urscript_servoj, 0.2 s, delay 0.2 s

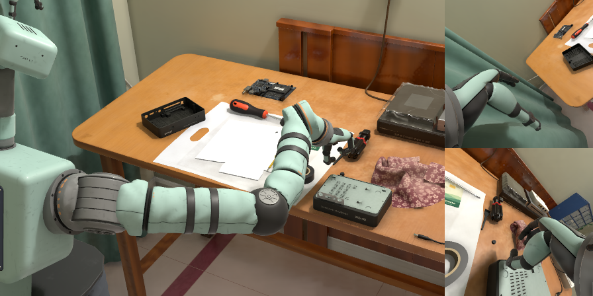R joints 62 69 -31 79 63 -81 78, 694 -469 72, 14 -6 -99, 84 -52 15, 14, tips 14 20 91, 15 57 92, 5 36 63. L joints 127 94 -69 92 129 -108 64, 558 356 373, 0 0 -100, -100 0 0, 81, tips 13 10 103, 18 -89 104, 3 -89 105. Torso joints 110. Camera -574 -987 1017, 69 47 -55, 52 -85 -7
servoj([1.0786, 1.2108, -0.5344, 1.3833, 1.1044, -1.4052, 1.3536]) # right
rq_move(210) # right
set_thumb([0.014, 0.020, 0.091]) # right
set_index([0.015, 0.057, 0.092]) # right
set_middle([0.005, 0.036, 0.063]) # right
servoj([2.2097, 1.6329, -1.2119, 1.6121, 2.2496, -1.8780, 1.1113]) # left
rq_move(0) # left
set_thumb([0.013, 0.010, 0.103]) # left
set_index([0.018, -0.089, 0.104]) # left
set_middle([0.003, -0.089, 0.105]) # left
set_torso([0.110])

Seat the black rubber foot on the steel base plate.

servoj([1.2208, 1.0237, -0.5927, 1.1056, 1.0689, -1.5496, 1.4901]) # right
rq_move(216) # right
set_thumb([0.014, 0.022, 0.091]) # right
set_index([0.015, 0.056, 0.092]) # right
servoj([2.2091, 1.6346, -1.2115, 1.6120, 2.2507, -1.8771, 1.1096]) # left
